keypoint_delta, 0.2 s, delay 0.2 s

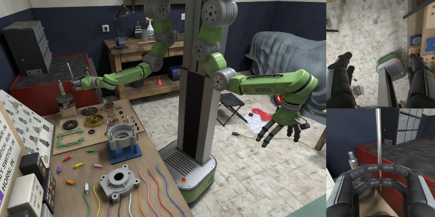R -533 449 1030, -94 15 31, 32 1 95, 0, tips 19 -8 130, 18 8 130, -18 7 130, -18 -7 130. L 471 518 595, 0 100 0, -98 0 -20, 126, tips 18 74 147, 18 -74 147, -18 -74 147, -18 74 147. Base. Camera 645, 0 52 85, 100 1 0

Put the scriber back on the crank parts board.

R502497458570546603581546586t500513493i498477480m498477480r498523480 L499500499501500500501500501 B500500500
